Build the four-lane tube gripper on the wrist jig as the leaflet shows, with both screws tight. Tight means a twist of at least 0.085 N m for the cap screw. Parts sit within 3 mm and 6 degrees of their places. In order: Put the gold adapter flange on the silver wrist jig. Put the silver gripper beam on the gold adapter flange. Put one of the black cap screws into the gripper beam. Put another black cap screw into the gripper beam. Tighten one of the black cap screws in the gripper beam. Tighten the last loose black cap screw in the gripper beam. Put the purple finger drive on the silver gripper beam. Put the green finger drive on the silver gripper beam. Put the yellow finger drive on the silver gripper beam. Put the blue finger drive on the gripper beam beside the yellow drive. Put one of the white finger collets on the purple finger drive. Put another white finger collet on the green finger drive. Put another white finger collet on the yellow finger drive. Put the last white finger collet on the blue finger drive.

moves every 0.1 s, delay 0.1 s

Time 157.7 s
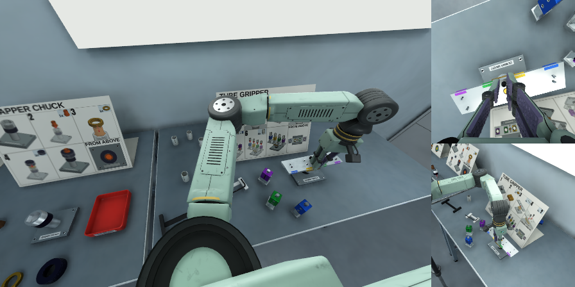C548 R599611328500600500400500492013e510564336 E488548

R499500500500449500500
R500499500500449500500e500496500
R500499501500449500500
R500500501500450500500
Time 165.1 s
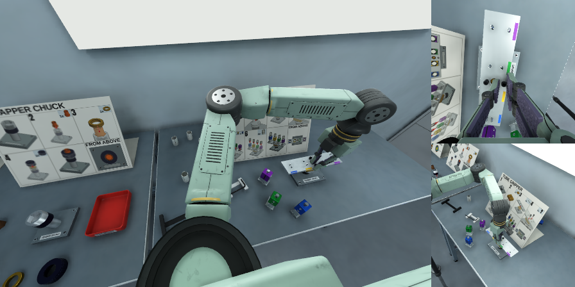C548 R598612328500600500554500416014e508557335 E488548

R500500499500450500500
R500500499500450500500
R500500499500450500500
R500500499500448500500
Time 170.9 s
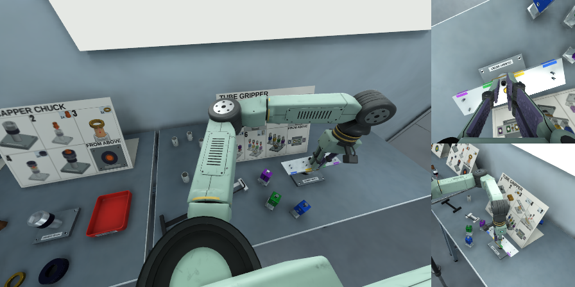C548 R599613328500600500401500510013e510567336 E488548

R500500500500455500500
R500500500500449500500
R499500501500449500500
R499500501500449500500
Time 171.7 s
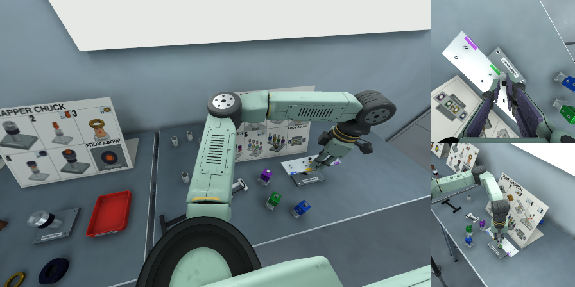C548 R598613328500600500473500404013e509561336 E488548

R499500500500449500500
R499499500500449500500
R499500499500449500500
R500500500500450500500
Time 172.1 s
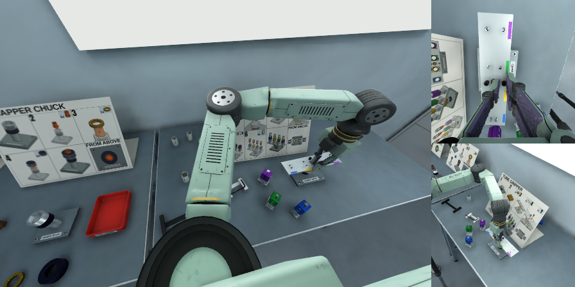C548 R598612328500600500538500407013e508558335 E488548

R500500500500449500500
R500500499500448500500
R499499499500448500500
R500500499500448500500e499492497
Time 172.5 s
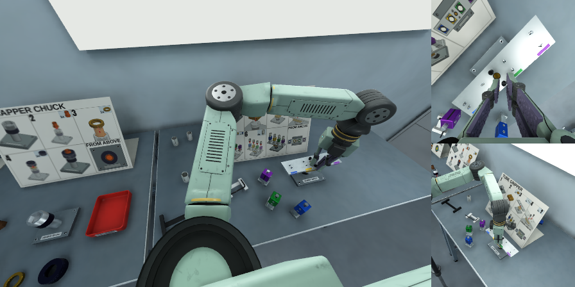C548 R598612328499600500594501466013e508552334 E488548

R500500500500449500500
R501500500500450500500
R500499500500461500500
R500500499500481500500
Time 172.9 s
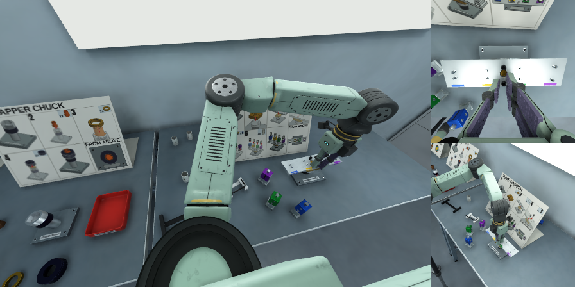C548 R598611328499600500595501531013e508549333 E488548

R500500500
R500500500
hold
R500500500500500500493
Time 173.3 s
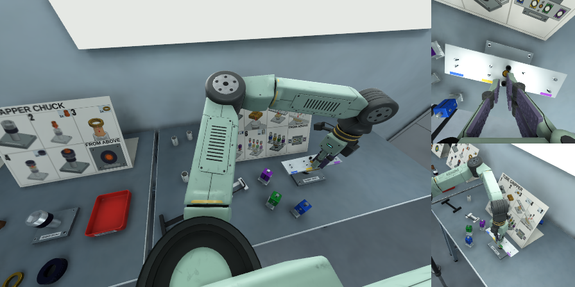C548 R598611328499600500588501547013e508547332 E488548

hold
hold
hold
hold
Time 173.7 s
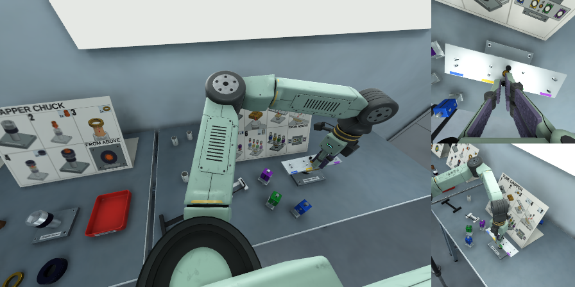C548 R598611328499600500588501547007e508547332 E488548

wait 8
R500501500
hold
hold
R500501500500521500500
R500501500500542500500
R500501501500551500500
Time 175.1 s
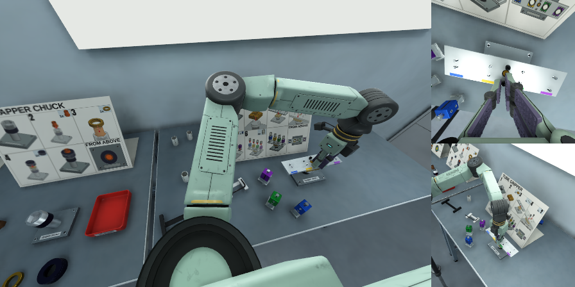C548 R598611328499600500593501537007e508548333 E488548

R500501501500551500500
R500501501500551500500
R500501500500551500500
R500501500500552500500
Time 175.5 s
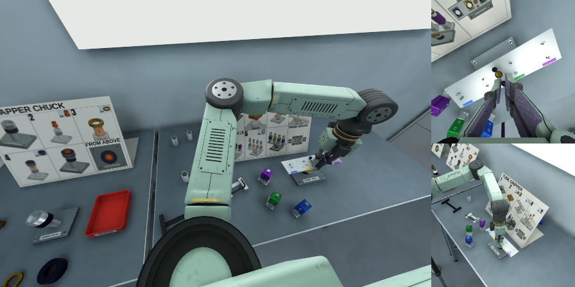C548 R598611328499600500594501465007e508553334 E488548

R500501501500552500500e501514504
R500501500500550500500
R501501500499552500500
R501501500499552500500
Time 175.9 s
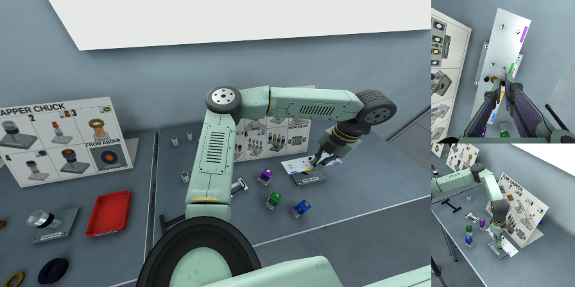C548 R598612328500600501536501407007e509559335 E488548

R501501500500551500500
R501501500500551500500
R501501500500551500500
R501501500500551500500
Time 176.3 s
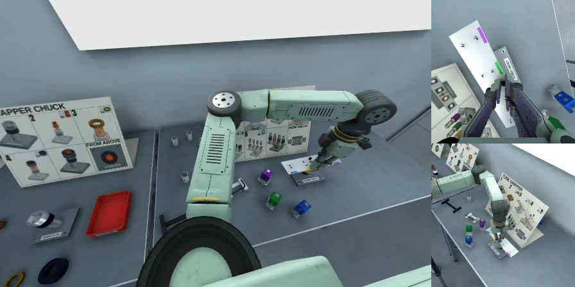C548 R598612328500600500470500404007e509561336 E488548

R501501500500552500500
R501501500500551500500e501510501
R501501500500551500500
R501501500500551500500
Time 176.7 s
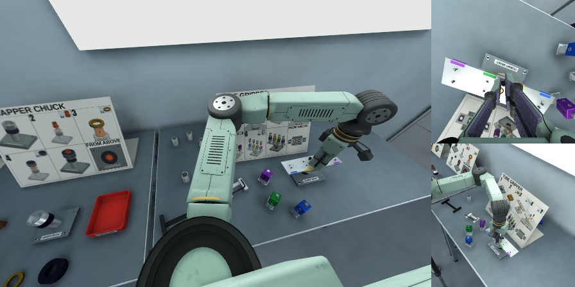C548 R599612328500600500413500450007e510564336 E488548

R501501500500548500500
R500501500500529500500
R500501500500511500500
hold
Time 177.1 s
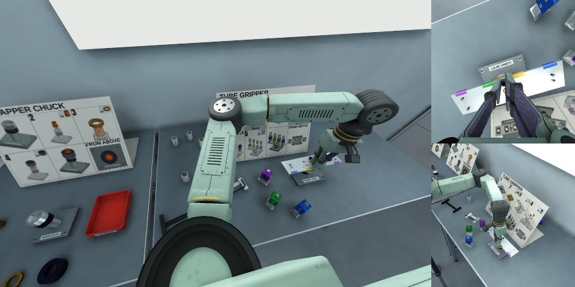C548 R599612328500600500401500511007e510566336 E488548

hold
hold
R500501500500499500506
hold
hold
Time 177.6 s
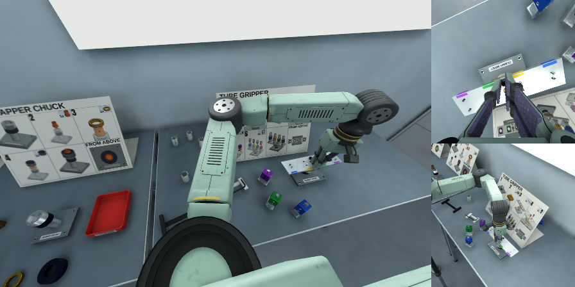C548 R599612328500600500401500512009e510566336 E488548

hold
R500500500500489500500
R500500500500469500500
R500500501500454500500
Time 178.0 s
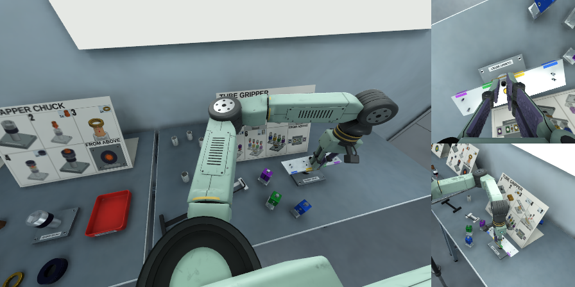C548 R599612328500600500400500501013e510565336 E488548

R500500501500449500500
R500500500500449499500e498497500
R500500500500449499500
R499500501500449500500
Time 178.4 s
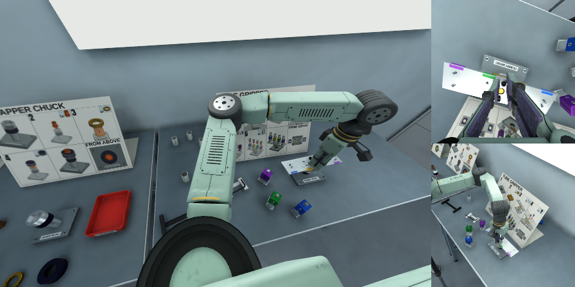C548 R599612328500600500420500441013e510564336 E488548

R499500501500450500500
R499499500500449500500
R499500499500449500500
R499500500500448500500
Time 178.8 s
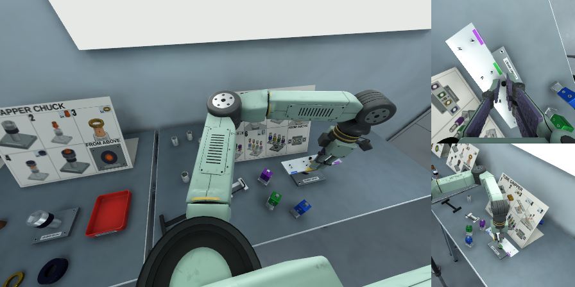C548 R598612328500600500481500402013e509561336 E488548

R500500500500449500500
R500500500500450500500e499495499
R500500500500448500500
R499500500500449500500
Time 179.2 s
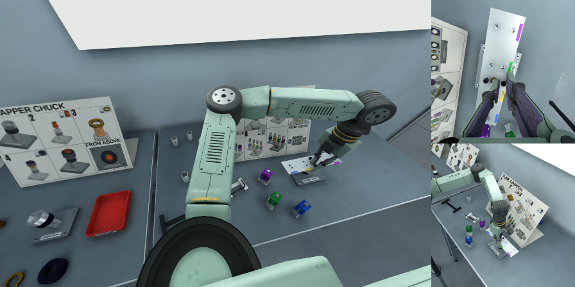C548 R598612328500600500554501416013e508557335 E488548

R499500500500449500500
R500500499500449500500
R500500499500450500500
R500500499500450500500
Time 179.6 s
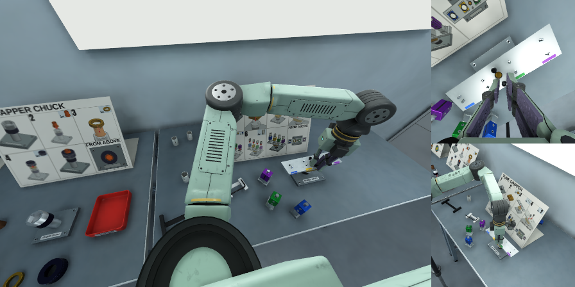C548 R598612328499600500597501476013e508553334 E488548

R500500500500449500500
R500500500500460500500
R500500500500481500500
hold
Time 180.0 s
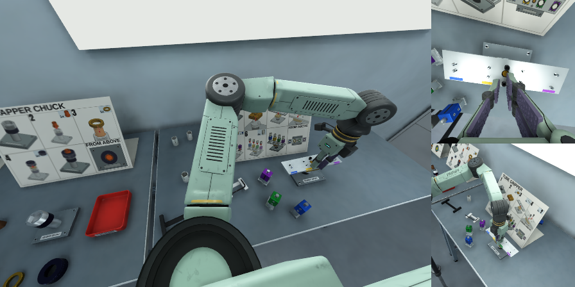C548 R598612328499600500591501542013e508548333 E488548

hold
R500500500500500500493
hold
hold
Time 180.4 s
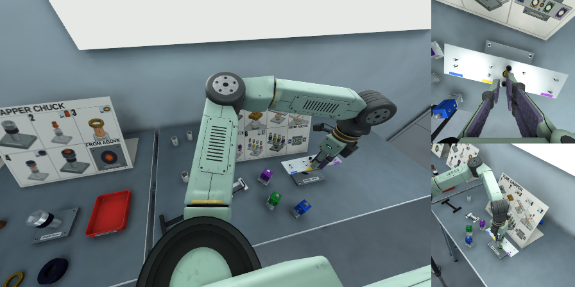C548 R598612328499600500588501547011e508548332 E488548

hold
hold
hold
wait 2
R500500500500521500500
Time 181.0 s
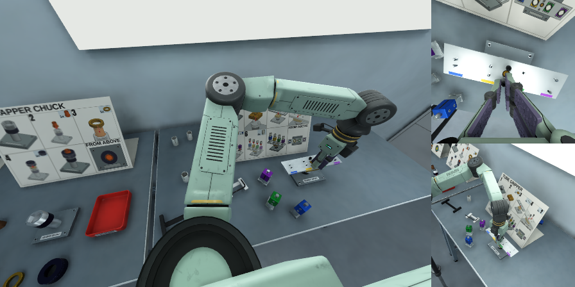C548 R598612328499600500588501547006e508548332 E488548

R500499500500542500500e499513504
R500500501500550500500
R500500501500551500500
R500500501500551500500
